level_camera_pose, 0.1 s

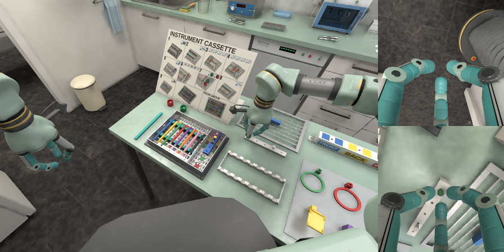R 243 527 427, 1 100 0, 56 0 83, 19, tips 0 -18 147, 15 9 147, -15 9 147. L -362 423 249, 0 100 0, 99 0 15, 20, tips 0 18 146, 16 -9 147, -15 -9 147. Base. Head -11 49. Camera 567, 0 75 66, 100 0 0
R561632357501600500556500583019t500500500i500500500m500500500 L409606312500600500599500515020t500500500i500500500m500500500 B500500500 E500500

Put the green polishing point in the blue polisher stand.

R561633357 Lt500501501i499500500
